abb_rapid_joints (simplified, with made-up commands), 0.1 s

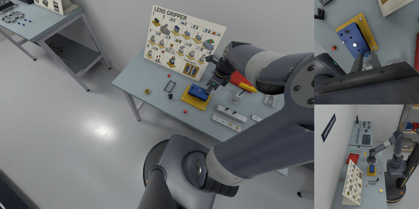R joints -18 21 98 0 61 -63, 423 117 102, 0 0 -100, 98 -17 0, 26. Torso joints 457. Base. Head 30 64. Camera -6 185 611, 38 22 -90, 50 -87 0
MoveAbsJ [-17.6,20.6,98.2,0.2,61.0,-62.5], v10, fine, tool0;
g_MoveTo 25.8;
Set_torso [456.9];
Set_base [0.0,0.0,0.0];
Set_head [30.1,64.1];

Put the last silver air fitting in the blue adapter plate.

MoveAbsJ [-17.5,20.1,97.6,0.3,62.1,-62.6], v30, fine, tool0;
Set_base [0.1,-0.1,0.0];
Set_head [30.0,64.0];
